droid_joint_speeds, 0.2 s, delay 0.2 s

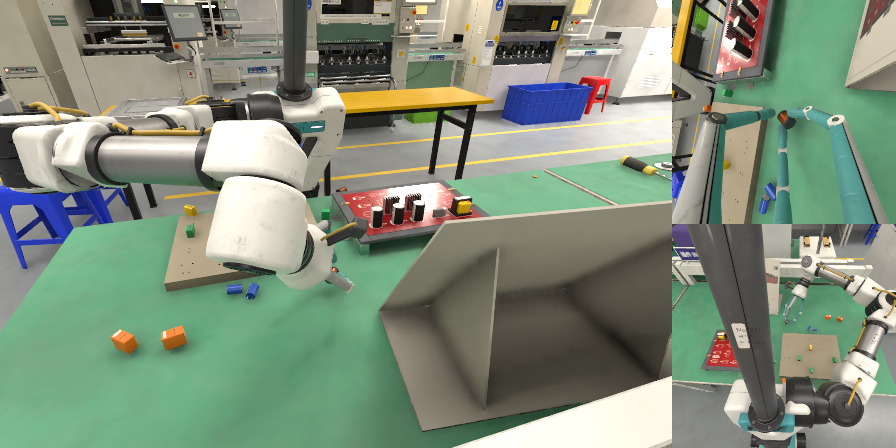R joints 124 38 -93 94 144 -92 89, 548 -47 22, -57 41 -72, 63 -34 -69, 21, tips 0 -22 199, 14 5 202, -14 5 202. Torso joints 112. Base. Camera 982 -176 398, -81 26 -53, 30 95 0

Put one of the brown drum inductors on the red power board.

[0.42, -0.05, -0.03, 0.98, -0.72, 0.13, 0.19, 0.97, 0.000, 0.000, 0.000, 0.000, 0.000, 0.000, 0.000, 0.000, 0.000, -0.001, 0.000, 0.000, 0.00]
